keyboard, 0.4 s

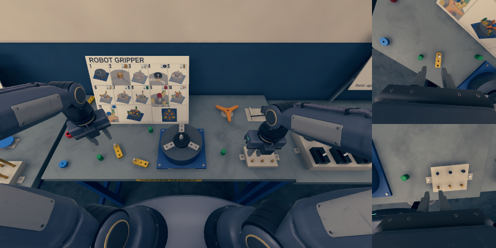R 252 558 267, -1 100 0, 100 1 0, 22. L -307 524 306, 0 100 0, 86 -1 51, 38. Base. Head 0 54. Camera 646, 0 81 58, 100 0 0

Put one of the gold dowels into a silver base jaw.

R> d9 f25 s3
